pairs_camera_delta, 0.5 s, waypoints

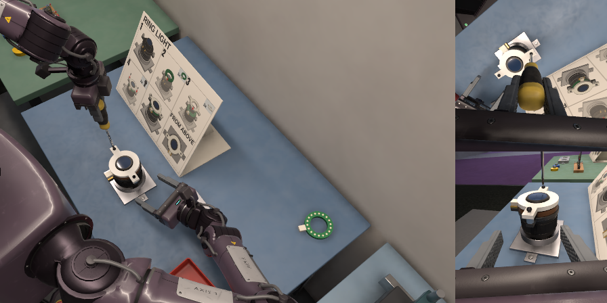R -207 104 1064, -80 -38 46, 58 -68 45, 80. L -316 -100 970, -4 53 85, 4 -84 53, 28. Base. Camera 1937, 4 -53 -85

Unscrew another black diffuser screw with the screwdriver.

R: position x=+0 y=+0 z=+0 | L: position x=+1 y=+1 z=+0 rotation rx=-1.7 ry=+25.8 rz=+41.3 grip=-28 | base forward=+0 left=+0 turn_left=+0.0
